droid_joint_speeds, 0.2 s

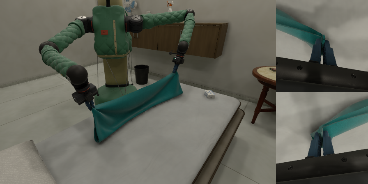R joints 75 15 -80 57 88 -95 -1, 939 -26 193, -26 8 -96, -64 73 24, 7. L joints 59 107 -88 130 93 -54 60, 400 560 193, 7 -26 -96, -66 71 -24, 7. Torso joints 375. Camera 1639 200 614, -90 3 -44, 4 100 -2

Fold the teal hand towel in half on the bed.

[0.10, -0.21, 0.01, -0.31, 0.02, -0.10, -0.08, 0.95, 0.25, -0.01, 0.00, -0.13, 0.21, -0.27, -0.15, 0.96, 0.008]
